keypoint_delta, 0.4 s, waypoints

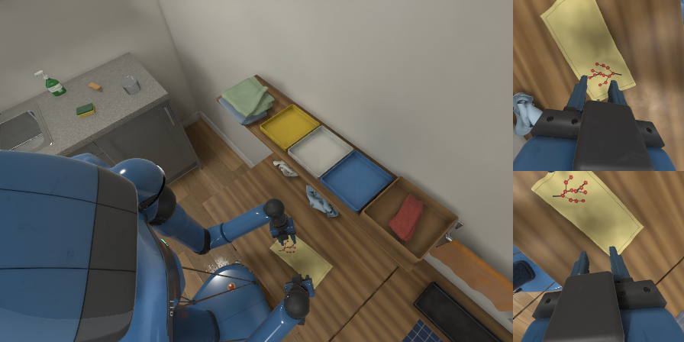R 82 1059 167, 16 89 44, 97 -23 11, 40. L 41 1060 325, 22 95 -23, -97 20 -11, 41. Base. Camera 1138, -7 84 54, 100 9 0

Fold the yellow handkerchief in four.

R476514547519494514516508462 L585513500456500523452511471 B500500500
